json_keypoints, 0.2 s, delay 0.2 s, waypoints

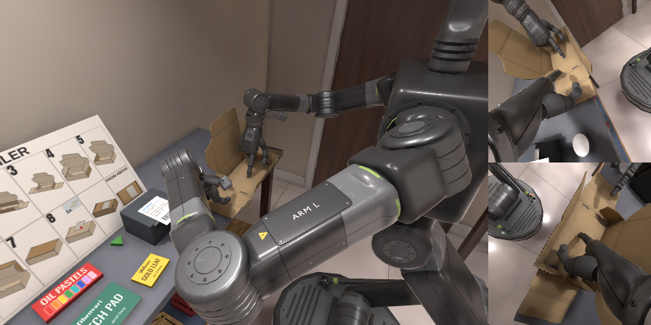R 449 -141 838, -3 -52 -86, 5 85 -52, 3, tips 55 74 95, 27 144 96, 5 40 64, -10 37 59, -24 37 54. L 447 175 836, 0 2 -100, -13 99 2, 3, tips 54 -74 96, 27 -144 97, 5 -40 64, -10 -38 59, -21 -37 54. Base. Camera 97 631 1364, 40 -74 -55, -88 -48 1
{"right": {"points": [453.3, -79.3, 941.1, 448.7, -151.0, 844.3, 449.8, -131.4, 832.4], "thumb": [54.7, 74.2, 94.9], "index": [26.5, 143.9, 96.5], "middle": [5.1, 40.4, 64.2], "ring": [-9.7, 37.2, 58.6], "little": [-24.1, 36.7, 54.2]}, "left": {"points": [447.4, 172.3, 956.0, 445.6, 186.7, 836.4, 448.6, 163.7, 835.8], "thumb": [54.4, -73.8, 96.0], "index": [26.8, -143.7, 96.9], "middle": [5.1, -40.2, 63.9], "ring": [-9.6, -38.1, 58.6], "little": [-20.9, -37.5, 54.2]}, "base": [0.0, 0.0, 0.000]}

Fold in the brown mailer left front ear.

{"right": {"points": [453.1, -79.3, 935.3, 448.5, -153.1, 840.2, 449.5, -135.0, 828.5], "thumb": [55.8, 74.2, 93.9], "index": [25.9, 139.3, 100.7], "middle": [5.1, 39.9, 64.3], "ring": [-9.6, 36.7, 59.1], "little": [-24.0, 36.2, 54.7]}, "left": {"points": [424.1, 182.0, 958.4, 422.0, 191.2, 838.2, 425.1, 168.0, 838.6], "thumb": [54.5, -73.8, 96.0], "index": [26.7, -143.8, 96.3], "middle": [5.1, -38.7, 65.4], "ring": [-9.6, -37.5, 58.9], "little": [-20.8, -37.2, 54.6]}, "base": [0.0, 0.1, 0.000]}
